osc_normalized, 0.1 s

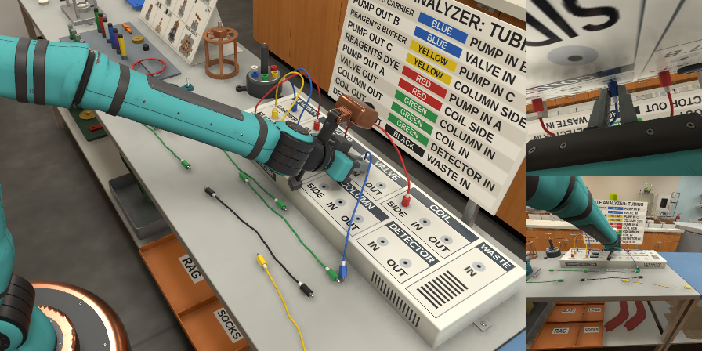R 798 -325 81, 85 -13 -51, 15 99 0, 14. Camera 105 -849 769, 48 59 -65, 78 -63 0

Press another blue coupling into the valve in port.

[-0.002, -0.001, 0.005, 0.000, 0.000, 0.000, 1.00]
